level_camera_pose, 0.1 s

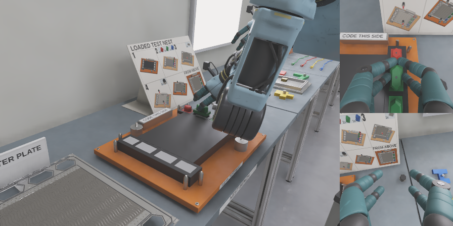R 308 177 1122, -44 76 47, 73 0 69, 50, tips 19 -33 131, 19 33 131, -19 33 131, -19 -33 131. L 122 348 867, -51 77 38, 61 0 80, 0, tips 19 9 128, 19 -6 127, -19 -17 131, -19 17 131. Base. Camera 449, 2 41 91, 100 -4 0
R577544531456576547573500569050t500500500i500500500m500500500r500500500 L531587467449577538561500580000t500500500i500500500m500500500r500500500 B500500500

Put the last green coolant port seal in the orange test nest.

L530589467m500512496r500488496
